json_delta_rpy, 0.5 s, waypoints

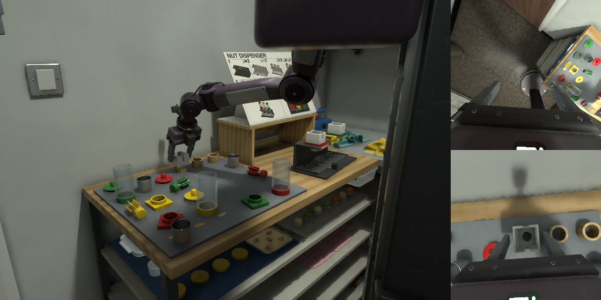R 540 -433 69, 34 -18 -92, -47 -88 0, 68. L 520 202 458, 0 0 -100, 0 -100 0, 110. Base. Camera 27 487 411, 33 -90 -30, -94 -34 -1

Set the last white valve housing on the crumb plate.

{"right": {"position": {"x": -0.4, "y": -0.1, "z": -1.5}, "rotation": {"roll": 0.0, "pitch": -0.1, "yaw": 0.0}, "grip": 0.37}, "left": {"position": {"x": -0.2, "y": 0.2, "z": 0.1}}, "base": {"forward": 0.1, "left": 0.1, "turn_left": 0.0}}
